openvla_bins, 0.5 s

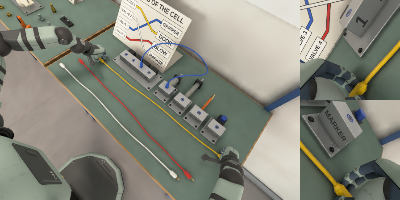R 318 251 712, 1 51 86, 65 -65 38, 13, tips 13 26 104, 20 52 105, 5 52 105, -8 34 49. L -278 -230 910, -15 39 91, -65 66 -39, 12, tips 12 -27 104, 21 -52 106, 5 -52 105, -8 -34 50. Base. Camera 738, 7 -45 -89

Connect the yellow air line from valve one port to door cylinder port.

126 114 109 128 128 128 1 129 135 125 128 124 127 128 126 126 128 129 127 134 121 105 128 128 128 1 129 122 126 127 131 127 128 130 126 128 127 127 128 128 128
